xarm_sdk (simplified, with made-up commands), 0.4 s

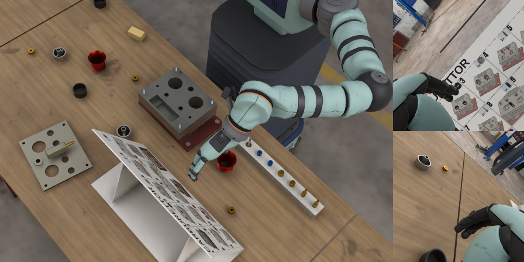R 348 -462 900, 0 1 -100, 93 -38 -1, 61, tips 13 3 105, 18 76 106, 3 77 105. L 616 304 1091, 0 0 -100, -100 4 0, 81, tips 13 10 103, 18 -89 104, 3 -90 105. Base. Camera 1048 630 2143, -38 -33 -86, -73 68 6
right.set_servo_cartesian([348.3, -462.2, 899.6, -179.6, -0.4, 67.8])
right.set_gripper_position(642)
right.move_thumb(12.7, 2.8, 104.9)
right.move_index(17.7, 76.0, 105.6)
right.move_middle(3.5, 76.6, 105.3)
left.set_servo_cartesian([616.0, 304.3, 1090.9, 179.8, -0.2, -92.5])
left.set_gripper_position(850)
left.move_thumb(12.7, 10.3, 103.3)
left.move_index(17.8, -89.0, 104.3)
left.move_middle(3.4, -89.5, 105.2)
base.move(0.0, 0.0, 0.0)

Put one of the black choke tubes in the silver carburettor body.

right.set_servo_cartesian([352.3, -481.7, 877.3, -180.1, -0.2, 61.8])
right.set_gripper_position(666)
right.move_thumb(12.8, 0.8, 104.3)
right.move_index(17.7, 76.3, 105.2)
right.move_middle(3.4, 76.8, 105.2)
left.set_servo_cartesian([615.7, 304.0, 1091.0, 179.8, -0.2, -92.5])
base.move(0.2, -0.2, 0.0)
